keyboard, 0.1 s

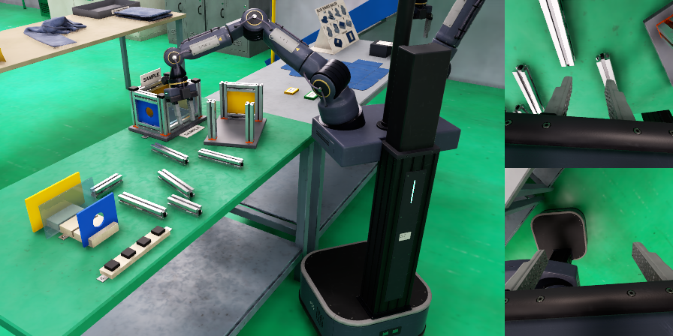R 661 537 2084, 0 100 0, 95 0 30, 110. L -242 737 1691, 16 96 -21, 80 0 60, 42. Base. Camera 888, 0 49 87, 100 0 0

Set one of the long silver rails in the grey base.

L> a12 f16 s7 q3
